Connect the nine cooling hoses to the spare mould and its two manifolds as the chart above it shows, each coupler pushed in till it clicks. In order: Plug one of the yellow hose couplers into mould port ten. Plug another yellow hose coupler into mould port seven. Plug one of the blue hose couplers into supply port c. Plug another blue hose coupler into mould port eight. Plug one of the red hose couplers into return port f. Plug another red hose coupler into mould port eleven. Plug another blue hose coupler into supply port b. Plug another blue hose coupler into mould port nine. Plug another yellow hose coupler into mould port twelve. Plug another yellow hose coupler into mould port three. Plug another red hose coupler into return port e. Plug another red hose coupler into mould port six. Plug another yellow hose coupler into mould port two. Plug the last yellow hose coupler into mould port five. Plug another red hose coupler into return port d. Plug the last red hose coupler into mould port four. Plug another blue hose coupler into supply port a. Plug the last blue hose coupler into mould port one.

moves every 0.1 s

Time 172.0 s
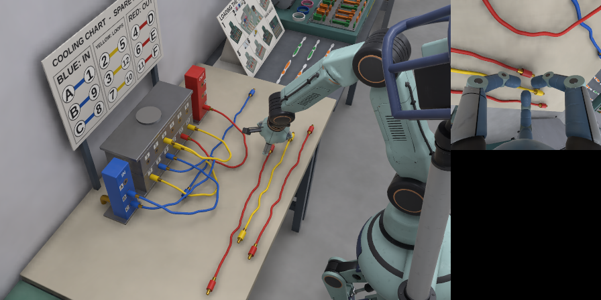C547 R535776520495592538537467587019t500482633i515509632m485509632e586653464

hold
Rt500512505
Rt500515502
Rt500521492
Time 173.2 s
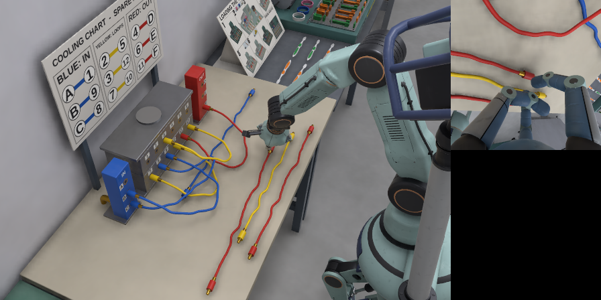C547 R535782521495593538538467586026t500528602i515509632m485509632e583655465

R498537502
R499522501500500501500
R501511500
R501506500
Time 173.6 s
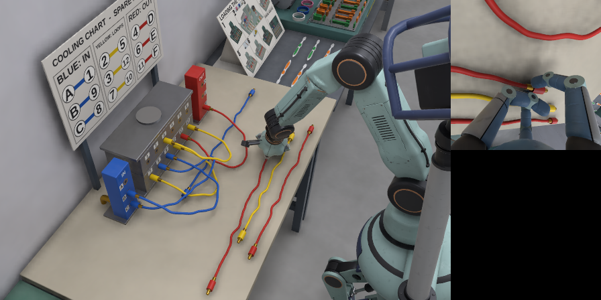C547 R535791521495592538538467586026t500528602i515509632m485509632e576660470

R500503500
Rt500500499
Rt500500498
Rt500500499
Ri491495502m509495502
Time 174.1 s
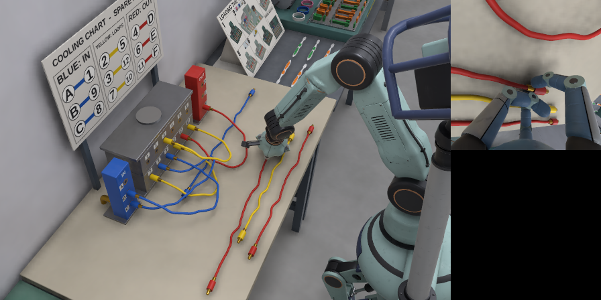C547 R535792521495592538538467586026t500528601i515509632m485509632e576660470

Ri490494499m510494499
Rt500500501i486492488m514491488
Ri485492487m515491487
Rm515494486
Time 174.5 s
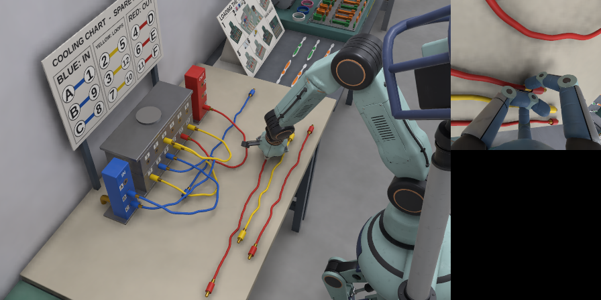C547 R535792521495592538538467586016t500528602i510501630m490501630e576660470

Rm517498486
Rm518501486
Rt500500499
hold
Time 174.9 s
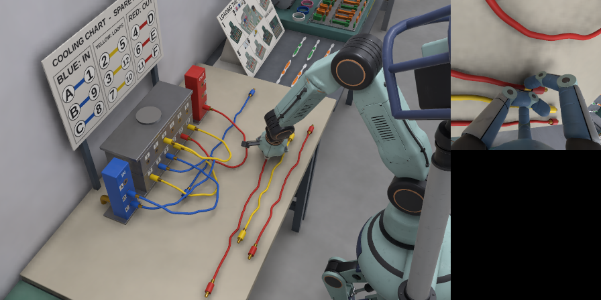C547 R534792521495592538538467586015t500528601i511500630m491501629e576660470

hold
R500487502500500497500
R500473504500500495500
R499462508500499493500
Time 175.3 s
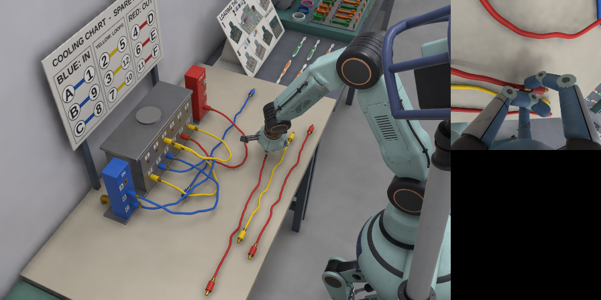C547 R535784522499593538536465586015t500528601i511500630m491501629e578658469

R498457513500498491500
R494456521500497491500
R491456530500495492500
R490464539501492493500
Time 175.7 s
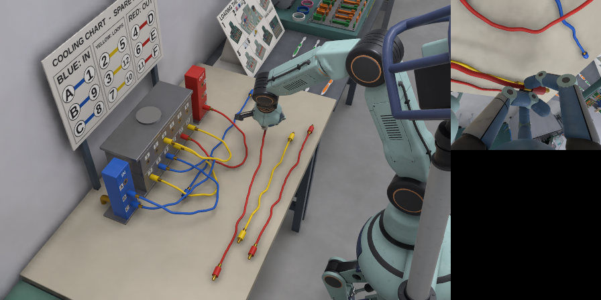C547 R532765533508592538526461588015t500528601i511500630m491501629e583655467

R489473545502491495500
R488480550503491497500
R487484552503490499500
R485487552503487499500
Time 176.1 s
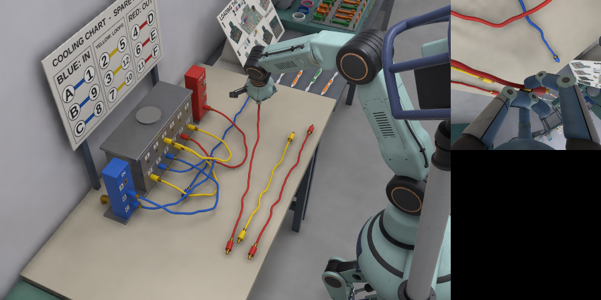C547 R526756555506591542511458590015t500528601i511500630m491501629e580660474

R483489549503484500500
R480490542503479501500
R479492533502476501500
R479496517501475500500
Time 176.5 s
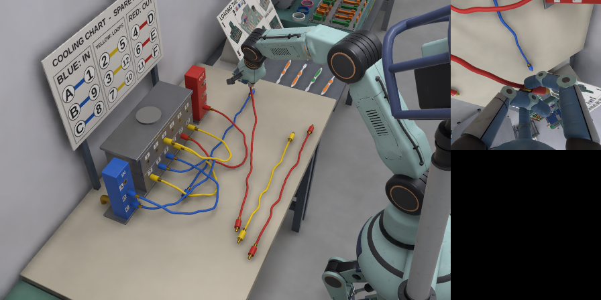C547 R517753571492590544482456588015t500528601i511500630m491501629e577666483

R480499504500474500500
R482500492500473500500
R483500484499473500500
R483502481498474500500
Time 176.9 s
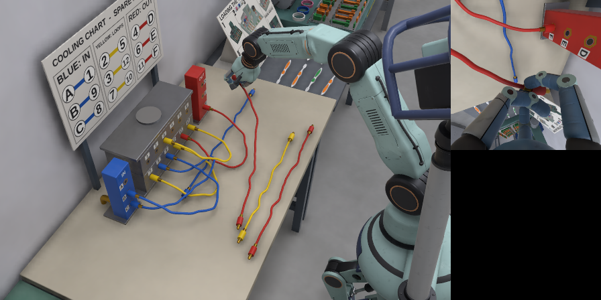C547 R508753567476590536449457574015t500528601i511500630m491501629e577666484

R482504481498474499500
R481508483498474498500
R480512486497475498500
R479522495497480497500
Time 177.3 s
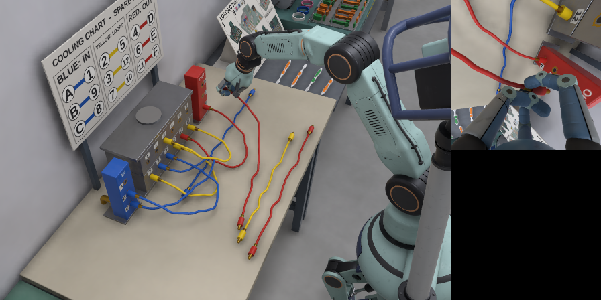C547 R501756560468592524426460555015t500528601i511500630m491502629e576668485

R479530503497486497500
R482530506498492498500
R488525505
R495513503500499500500
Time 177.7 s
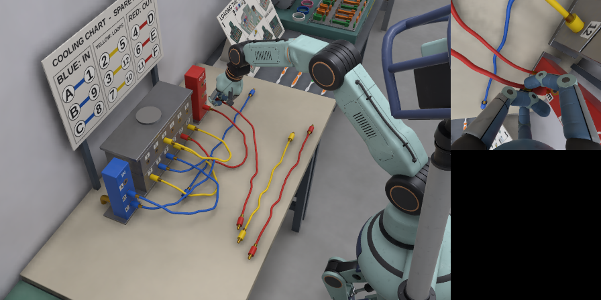C547 R493769561469594517418465545015t500528601i511500630m491502629e568678492

hold
hold
R500500500
R499500500
R495499501
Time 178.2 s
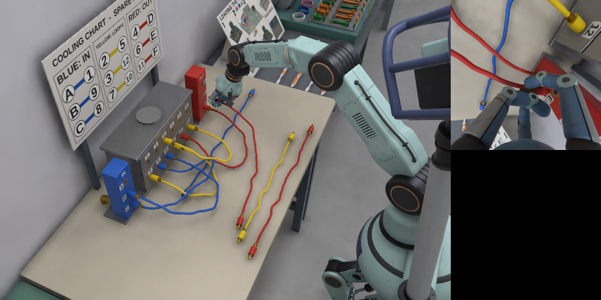C547 R493769562469593517418465545015t500528601i511500630m491502629e568679492

R492498501
R491499502
R492499502
R495500501
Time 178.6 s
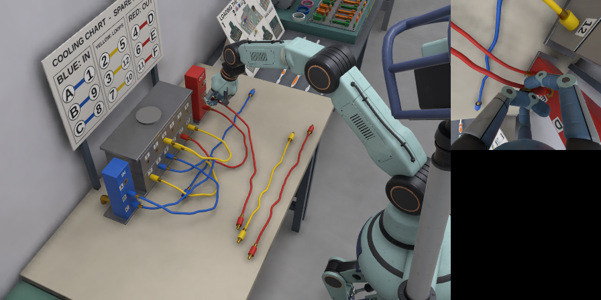C547 R489769562469594517418465545015t500528601i511500630m491502629e566682493

hold
hold
hold
R499501501
R498502502
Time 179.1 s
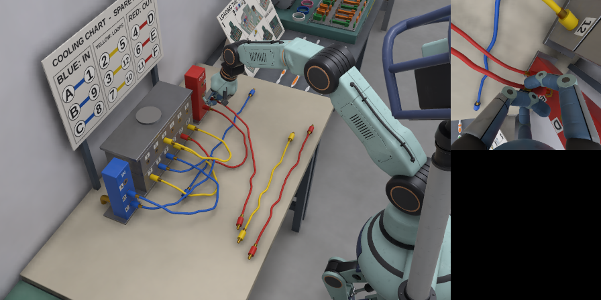C547 R488769563469594517418465545015t500528601i511500630m491502629e566682493

R498502504
R498502504
R498502504
R497501503
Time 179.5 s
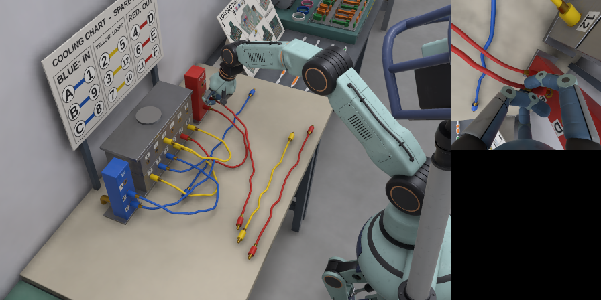C547 R487770564469594517418465545015t500528601i511500630m491501629e565684495

R496500502
R497499501
R497497501
R497496501
